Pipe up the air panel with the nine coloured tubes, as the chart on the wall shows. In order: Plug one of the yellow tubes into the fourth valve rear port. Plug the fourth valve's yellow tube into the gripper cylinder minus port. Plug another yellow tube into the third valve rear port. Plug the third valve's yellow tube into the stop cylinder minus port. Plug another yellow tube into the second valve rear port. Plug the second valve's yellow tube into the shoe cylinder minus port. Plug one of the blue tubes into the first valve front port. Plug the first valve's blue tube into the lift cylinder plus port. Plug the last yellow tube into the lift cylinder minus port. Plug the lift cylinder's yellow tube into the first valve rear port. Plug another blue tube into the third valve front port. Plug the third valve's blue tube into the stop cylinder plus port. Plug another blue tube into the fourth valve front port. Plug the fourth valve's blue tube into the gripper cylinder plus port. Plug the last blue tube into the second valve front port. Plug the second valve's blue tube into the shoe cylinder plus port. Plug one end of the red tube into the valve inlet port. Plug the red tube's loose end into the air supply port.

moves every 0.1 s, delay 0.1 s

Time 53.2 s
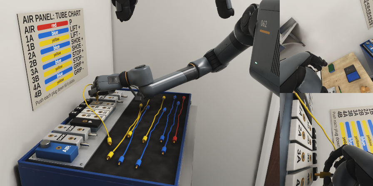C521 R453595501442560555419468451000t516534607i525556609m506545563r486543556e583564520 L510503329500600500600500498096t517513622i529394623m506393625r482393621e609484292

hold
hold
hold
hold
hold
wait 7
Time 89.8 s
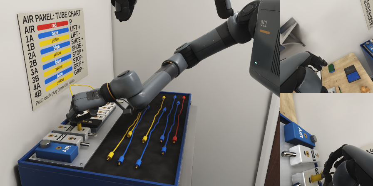C521 R445597445453581536415469458000t515539606i524551608m506545563r486542556e549556505 L509503329500600500600500498096t517513622i529394623m506393625r482393621e610484292

R504498497t502492502i501511501m500499507r500496508
R507495493499500499500t502490502i501512501m500499508r500497507
R509488490498503498500t502491502i501510501m500501506r500500506
R511482488497506496500t500496500i500503500r500501503
R513476484494510492500t500499500r500501502
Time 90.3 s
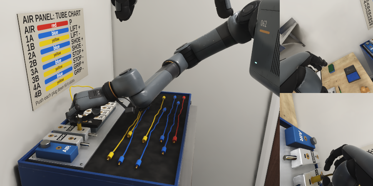C521 R448594443455582535414469460006t517531608i525562609m506543573r487539565e548556504 L510503329500600500600500498096t517513622i529394623m506393625r482393621e610484292

R516473482491513490500t500501499e486496485
R518482483489516488500i500499500
R519495485486519487500
R519502487484520488500
R519504489484520488500
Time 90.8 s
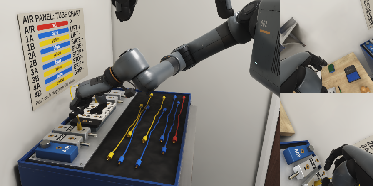C521 R458585433479594527402481490007t518530607i525562609m506544575r487540567e543557496 L510503329500600500600500498096t517513622i529394623m506393625r482393621e610484292

R520505490484520489500
R520506489483520491500
R521506489482521493500
R521506489481520494500
R520508490481519495500e517519492
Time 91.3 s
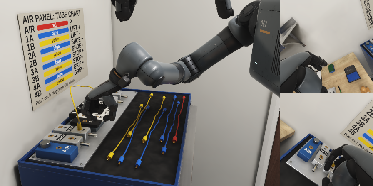C521 R470589425501600497405502531007t518530607i525562609m506544575r487540567e547567487 L510503329500600500600500498096t517513622i529394623m506393625r482393621e610484292

R518512492483519495500e519518494
R512523495485516497500
R506532498488513499500
R502532500491510499500
R501526501493507500500
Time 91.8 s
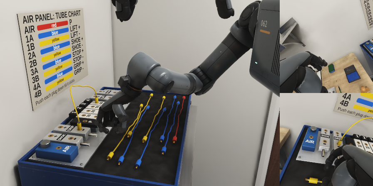C521 R478597420501595467418520554007t518530607i525562609m506544575r487540567e559577484 L510503329500600500600500498096t517513622i529394623m506393625r482393621e610484292

R500515501
hold
R500500500500500500500
hold
R500501499
R500504496501498502500
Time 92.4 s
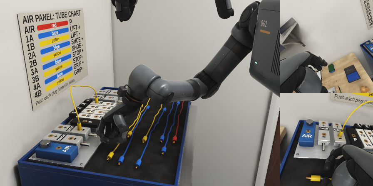C521 R478607420498592460423524559007t518530607i525562609m506544575r487540567e563580484 L510503329500600500600500498096t517513622i529394623m506393625r482393621e610484292

R499507493501496504500
R498510492501496505500
R498511492501496505500
R499510494501497504500
R500509497
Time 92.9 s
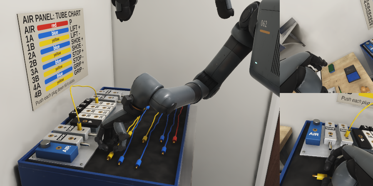C521 R477611416494592462418517554007t518530607i525562609m506544575r487540567e564580484 L510503329500600500600500498096t517513622i529394623m506393625r482393621e610484292

R500508499
R500507500e500499503
R500504500
hold
hold
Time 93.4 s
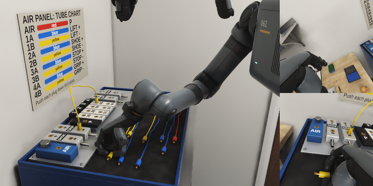C521 R477615416493592462418517554007t518530607i525562609m506544575r487540567e564580484 L510503329500600500600500498096t517513622i529394623m506393625r482393621e610484292

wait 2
Rt500501500i500498500
Rt500504500i500495500
hold
Rt500504500i500495500
Ri500495500
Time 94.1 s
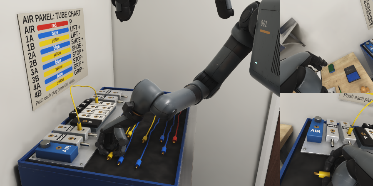C521 R477615416493592462418517554002t518533607i525558609m506544575r487540567e564580484 L510503329500600500600500498096t517513622i529394623m506393625r482393621e610484292

Rt500500499i500498499
Rt500502498i500497497m500500497r500500497
hold
Rt501505499i500496499m500500497r500500497
Rm500500497r500500497
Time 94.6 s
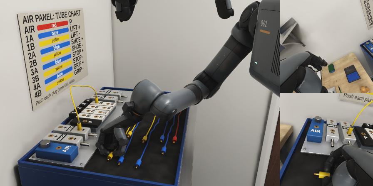C521 R477615416493592462418517554001t517533607i525556608m506544573r487540565e564580484 L510503329500600500600500498096t517513622i529394623m506393625r482393621e610484292

Rm500500497r500500497
Ri500496498m500500497
Rm500500497r500500497
R500498500
R500495500m500500497r500501498
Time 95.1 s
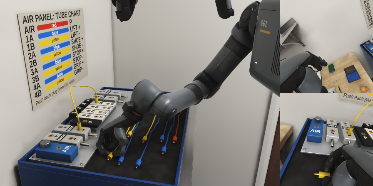C521 R477614416493592462418517554000t517533608i525556609m506544568r487540561e564580484 L510503329500600500600500498096t517513622i529394623m506393625r482393621e610484292

R500493500
R500491500
R500487500
R500484500
R500485500
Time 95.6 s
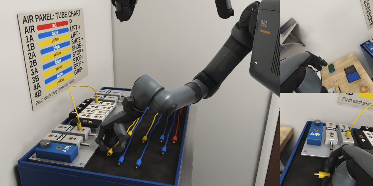C521 R477610416493592462418517554000t517533608i525556609m506544566r487541559e564580484 L510503329500600500600500498096t517513622i529394623m506393625r482393621e610484292

R500487501
R500492501
hold
hold
R500500491501500502500
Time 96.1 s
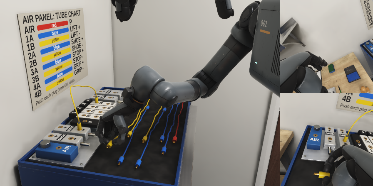C521 R477605416493592462418517554000t517533608i525556609m506544566r487541559e562579484 L510503329500600500600500498096t517513622i529394623m506393625r482393621e610484292

R500500483501500504500
R499502478502500506500
R499505477502500506500
R499510484e497500493
R500515494500500501500
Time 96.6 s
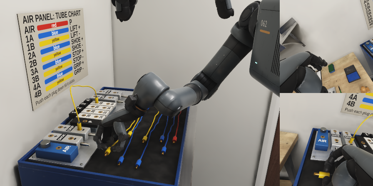C521 R476606408486592464417509554000t517533608i525556609m506544565r487541559e561580479 L510503329500600500600500498096t517513622i529394623m506393625r482393621e610484292

R500517499
R500515500
R501511500
R501508500
hold
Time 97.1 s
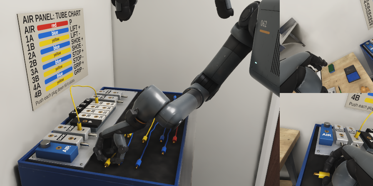C521 R476613406486592464416508554000t517533608i525556609m506544565r487541559e562580478 L510503329500600500600500498096t517513622i529394623m506393625r482393621e610484292

R500501500
hold
hold
Rt501503498i500497498r500501499
Rt500501499i500499499
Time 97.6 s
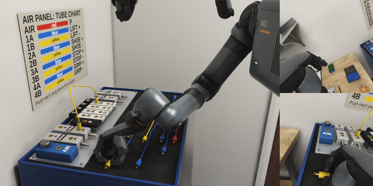C521 R476615406486592464416508554000t518533608i525556609m506544565r487541559e562581478 L510503329500600500600500498096t517513622i529394623m506393625r482393621e610484292

Rt500499500i500501500r500499500
Rr500499501
Rt500498500i500502500
Rt500497500i500503500
Rt500496500i500504500
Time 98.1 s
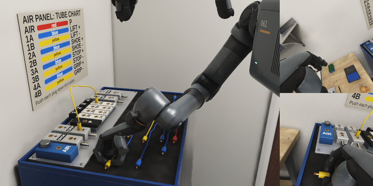C521 R476615406486592464416508554003t518532608i525558609m506544565r487541559e562581478 L510503329500600500600500498096t517513622i529394623m506393625r482393621e610484292

Rt500496500
Rt500497500
Rt500497501
R500501500
hold
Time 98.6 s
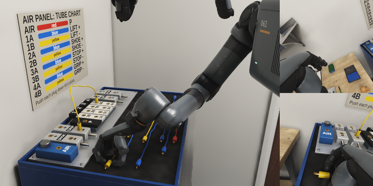C521 R476615406486592464416508554010t518527608i525561609m506544565r487541559e562581478 L510503329500600500600500498096t517513622i529394623m506393625r482393621e610484292

Rt499500500
hold
Rt499501500
Rt500502500i500498500m500499509r500499507
Rt500505500i500495500r500499508
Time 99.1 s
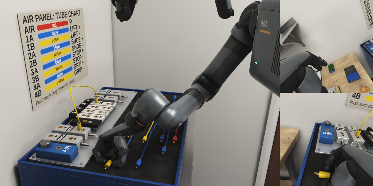C521 R476615406486592464416508554010t517527608i525561609m506544566r487541559e562581478 L510503329500600500600500498096t517513622i529394623m506393625r482393621e610484292

Rt500506500i500495500m500500508
Ri500494500
Rt500504499i500494499
Rt500500499i500498499
Rt500501498i500498497m500500498r500500497
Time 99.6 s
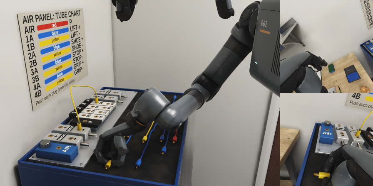C521 R476615406486592464416508554002t517532608i525555610m506544575r487540567e562581478 L510503329500600500600500498096t517513622i529394623m506393625r482393621e610484292

Ri500499498m500500497
Rt500504499i500497499
Rm500500497r500500497
Rm500500497
hold
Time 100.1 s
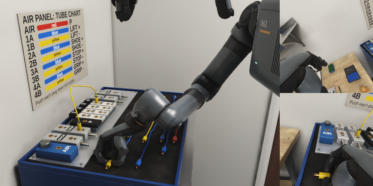C521 R476615406486592464416508554002t517531607i525555609m506544572r487540564e562581478 L510503329500600500600500498096t517513622i529394623m506393625r482393621e610484292

hold
hold
hold
R500498500
R500495500
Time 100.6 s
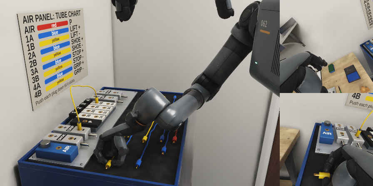C521 R476615406486592464417508554002t517532608i525555609m506544569r487540562e562581478 L510503329500600500600500498096t517513622i529394623m506393625r482393621e610484292

R500492500
R500491500
R500488500
R500485501
R500485501e495496502
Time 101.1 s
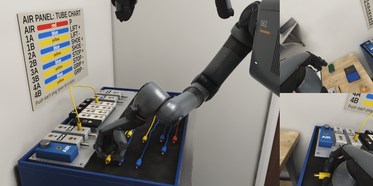C521 R476610406486592464416508554002t517532608i525555609m506544569r487540562e561580478 L510503329500600500600500498096t517513622i529394623m506393625r482393621e610484292

R500487501
R500492500
hold
R500499500
hold
R500499501t502503499i500496498r500501499
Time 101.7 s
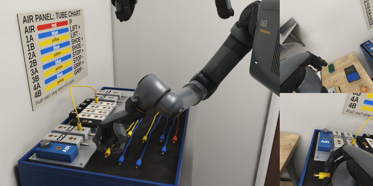C521 R476605406486592464417508554001t517532608i525555609m506544569r487540562e560579478 L510503329500600500600500498096t517513622i529394623m506393625r482393621e610484292

R498491507501498500500m500500499
R496481515502495500500m500500498r500501498
R493470524503492500500t501504499
R490462533505489500500m500500498
R487466543508486500500r500501499e491482534
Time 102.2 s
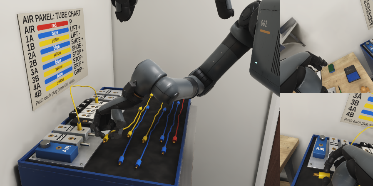C521 R473595414489594467412506547002t518532608i525555609m506544568r487541560e558577483 L510503329500600500600500498096t517513622i529394623m506393625r482393621e610484292

R485477551510484501500e495479540
R483484556512482502500m500500499
R483488557513482502500t501504498i500495497r500500499
R483489556515483503500t501505498m500501499
R484490555517483505500t501506497i500494496m500501498r500500498
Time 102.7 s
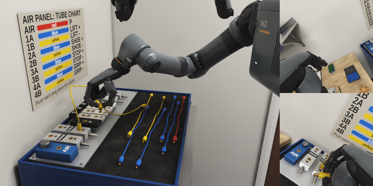C521 R465583444495599485402498517001t517532608i525555609m506544566r487542559e557566503 L510503329500600500600500498096t517513622i529394623m506393625r482393621e610484292

R485491553520484507500i499493496
R487492550521485509500t501507497e510476528
R487492549522486511500t502508497i500492496m500500499e513477527
R488493547522487511500r500501499
R489498542522488512500
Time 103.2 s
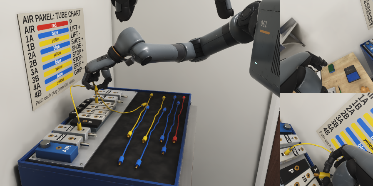C521 R458578471482597517402484487001t517532608i525554609m506545564r487542557e562553519 L510503329500600500600500498096t517513622i529394623m506393625r482393621e610484292

R490505536520489512500
R492517525518492512500
R495528513515495512500
R496533505514495512500
R497533503513495512500
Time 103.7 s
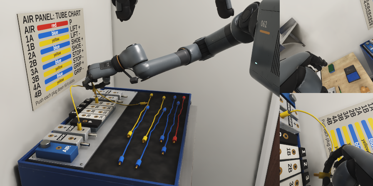C521 R452583489458579545411474462001t517532608i525554609m506545564r486543556e570552524 L510503329500600500600500498096t517513622i529394623m506393625r482393621e610484292

R498528503510497510500
R499521503508498507500
R499512501505498504500t502506498i500495497
Rt502504499i500497498
R500500500m500500501r500499501
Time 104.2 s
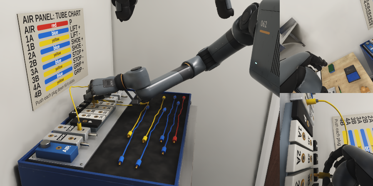C521 R450596491444562555419470451001t517532608i525554609m506545564r486543556e575562519 L510503329500600500600500498096t517513622i529394623m506393625r482393621e610484292

hold
Rt501504498m500500502r500499502
hold
R500501501500500501500i500495497e500498501
R499503504500501502500t501505498m500500499
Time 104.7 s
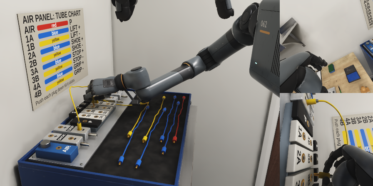C521 R450596491444562555419470451002t518532608i525555609m506545565r487542558e575562519 L510503329500600500600500498096t517513622i529394623m506393625r482393621e610484292

R499504506501501502500r500500499
R499503504
R498502502m500500499r500501499
R497501502
R497501502
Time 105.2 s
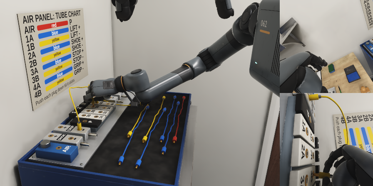C521 R450597493443560556419468451002t517532608i525555609m506545564r486543557e575563519 L510503329500600500600500498096t517513622i529394623m506393625r482393621e610484292

R498501502
R498501502
R498502502
R499502501
R501501498
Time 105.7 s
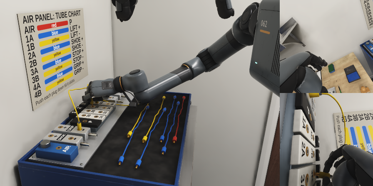C521 R448598494443560556419468451001t517532608i525555609m506545564r486543557e574563518 L510503329500600500600500498096t517513622i529394623m506393625r482393621e610484292

R502501496
R503501495
R504501495t502506498i500494497r500500499
R504502495t502507497
R503504496t502508497i499492496
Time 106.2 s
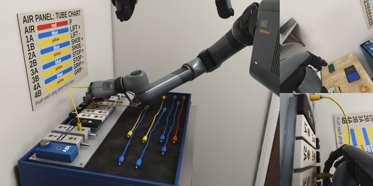C521 R450598492443560556419468451002t517532608i525555609m506545564r486543557e575564518 L510503329500600500600500498096t517513622i529394623m506393625r482393621e610484292

R501506497t502509496i499491495
R500506499t503510496i499490494
Rt503511495i499489493
Ri499489494
hold
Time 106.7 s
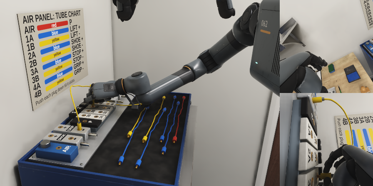C521 R450599491443560556419468451001t515532607i525554609m506545564r486543556e575565517 L510503329500600500600500498096t517513622i529394623m506393625r482393621e610484292

hold
R500501500
R500500500t503510496i499492494m500500501r500499501
Rt503505498i500499497m500499505r500499505
R499499500499501500500t503500500i501506499m500499509r500498509
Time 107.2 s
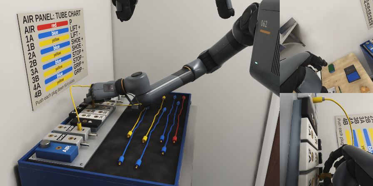C521 R450599491443560556419468451001t515532608i525554610m506545564r486542557e575565517 L510503329500600500600500498096t517513622i529394623m506393625r482393621e610484292

R499497501497500499500t503499500i501507499m500501507
R499495500494499497500t502498500i501507500m500500506r500499506
R499493501491499494500m500500504
R499491502489498493500i500501500
R499491502489498493500i500499500
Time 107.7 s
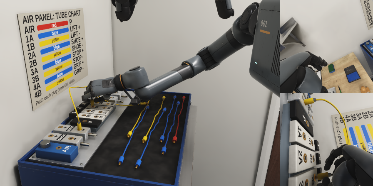C521 R450597491446569548417468454006t518531607i525563609m506544574r487540566e575562519 L510503329500600500600500498096t517513622i529394623m506393625r482393621e610484292

R500492502489499493500
R500493501491499495500
R500496501494499496500
hold
R499499500
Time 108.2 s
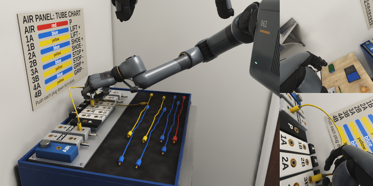C521 R450594492453581535415469457006t518531607i525562609m506544575r487540567e573554524 L510503329500600500600500498096t517513622i529394623m506393625r482393621e610484292

hold
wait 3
R500501502t500505500i500495500
hold
R500502502
R500502501t500503500i500495500
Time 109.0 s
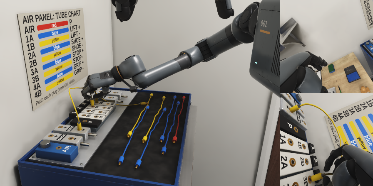C521 R450595492453581535415469457001t518534607i525558609m506544575r487540567e573554524 L510503329500600500600500498096t517513622i529394623m506393625r482393621e610484292

R500502500499500499500i500495500
Rt500503500
R500502500500500500500t500501499i500498499m500500499
Rt501507497i499493496m500500497r500500498
Rt502511494i499489493r500500497
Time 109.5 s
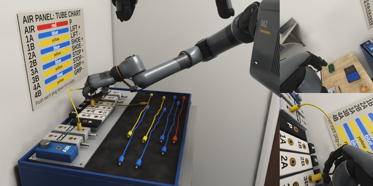C521 R450595493453581535415469457000t517536608i525554609m506544575r487540567e573554524 L510503329500600500600500498096t517513622i529394623m506393625r482393621e610484292

Rt502513494i499489493m500500497
R500505500t502511495i499491495m500500497r500500497
R501508500t503511495i499490494m500500497r500500497
R501511501m500500497
R500514502m500500497r500500497
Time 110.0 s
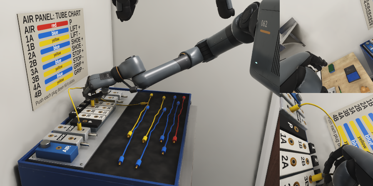C521 R450595492453581535415469457000t516538607i524552608m506544570r487541562e573554524 L510503329500600500600500498096t517513622i529394623m506393625r482393621e610484292

R499516503
R499518504m500500497r500501497
R499516503
R500517503
R500517503m500500497r500501498
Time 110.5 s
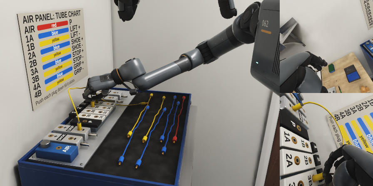C521 R449597492452581535416468457000t515539606i524553607m506544566r487541558e573556523 L510503329499600500600501498096t517513622i529394623m506393625r482393621e610484292

hold
R500517503
hold
hold
R500513503
R501510502
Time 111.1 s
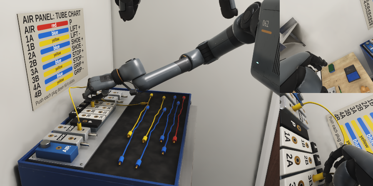C521 R449597492452581534416468457000t515539605i525553607m506544563r486542556e573556523 L511503329499600500600501498096t517513622i529394623m506393625r482393621e610484292

R500506502
R500502501
R500499501
R500497501
Rt504510495r500501500
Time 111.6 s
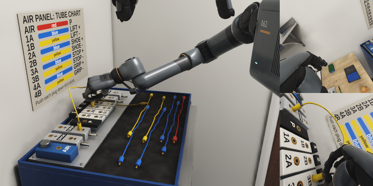C521 R450597492453581534415469457000t515539606i524553608m506544563r486542556e573555523 L510503329500600500600500498096t517513622i529394623m506393625r482393621e610484292

Ri499489493
Rt504511495m500501500
hold
hold
R500500501t503506497i499494496m500499503r500499502
